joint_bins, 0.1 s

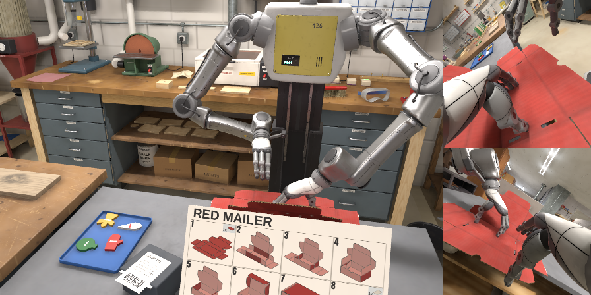R joints 9 40 -81 118 -54 -72 99, 406 -88 913, 49 12 -86, 86 4 50, 104, tips 9 -10 133, 25 112 135, 7 112 136, -11 113 131. L joints 72 36 -120 85 -18 7 87, 530 24 857, 0 -1 -100, -9 100 -1, 86, tips 10 1 133, 25 -101 136, 7 -101 134, -12 -102 131. Torso joints 880. Base. Camera 1538 18 1568, -88 -21 -43, -23 97 -1

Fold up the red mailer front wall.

128 128 128 128 128 128 128 254 128 128 128 128 128 128 128 128 128 128 128 128 128 128 128 128 128 128 128 205 128 128 128 128 128 128 128 128 128 128 128 128 128 128 128 128
